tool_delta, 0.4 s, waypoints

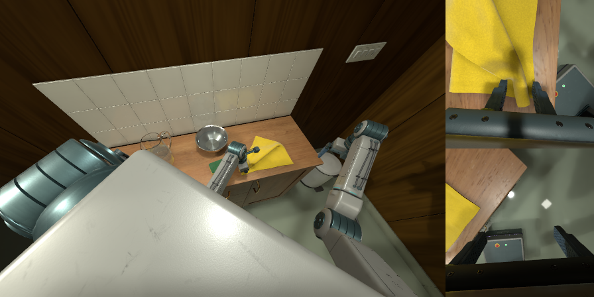R 521 613 342, 0 100 0, 85 0 -52, 110. L 124 761 381, 29 96 6, 18 0 -98, 40. Camera 1594, 0 83 56, 100 0 0

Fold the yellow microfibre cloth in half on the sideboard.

R500500500500500500500 L531483463505500484500
